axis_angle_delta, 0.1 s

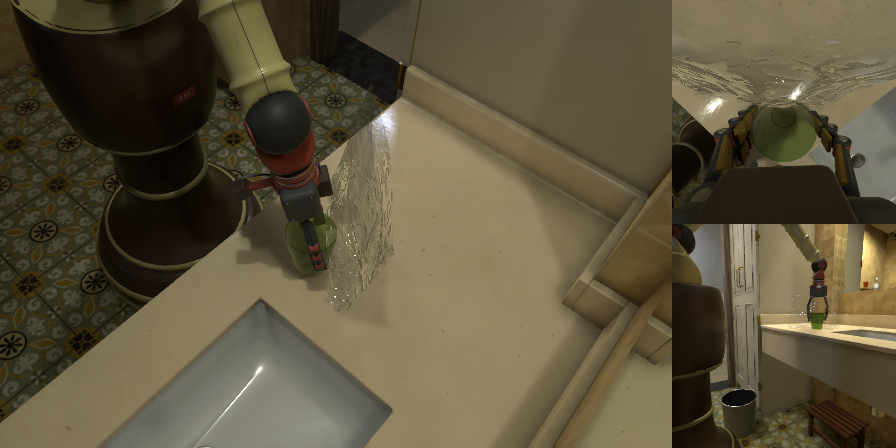R 693 -117 854, 11 13 -98, 78 -63 1, 81. Camera 1045 -508 1623, -37 46 -81, 75 66 3

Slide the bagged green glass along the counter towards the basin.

position: -0.3 -0.2 0.6; rotation: 0.39 -0.91 -0.13 0.1; gripper: 7.5
